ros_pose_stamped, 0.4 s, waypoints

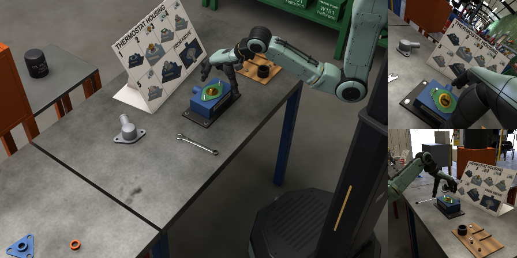R 432 226 128, 1 4 -100, 97 24 2, 115, tips 19 -13 147, 30 122 150, 8 125 150, -13 48 80. Camera -530 1148 1276, 53 -44 -72, -65 -76 -1
pose: {position: {x: 0.4319, y: 0.2257, z: 0.1280}, orientation: {x: -0.614, y: -0.789, z: -0.018, w: 0.008}}
gripper: {position: 0.1152}
thumb: {thumb_x: 0.0194, thumb_y: -0.0130, thumb_z: 0.1475}
index: {index_x: 0.0304, index_y: 0.1219, index_z: 0.1503}
middle: {middle_x: 0.0081, middle_y: 0.1254, middle_z: 0.1499}
ring: {ring_x: -0.0133, ring_y: 0.0484, ring_z: 0.0797}

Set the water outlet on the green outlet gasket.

pose: {position: {x: 0.4336, y: 0.2460, z: 0.1373}, orientation: {x: -0.611, y: -0.792, z: -0.014, w: 0.007}}
gripper: {position: 0.0977}
thumb: {thumb_x: 0.0195, thumb_y: -0.0002, thumb_z: 0.1490}
index: {index_x: 0.0303, index_y: 0.1134, index_z: 0.1497}
middle: {middle_x: 0.0080, middle_y: 0.1150, middle_z: 0.1497}
ring: {ring_x: -0.0133, ring_y: 0.0485, ring_z: 0.0791}
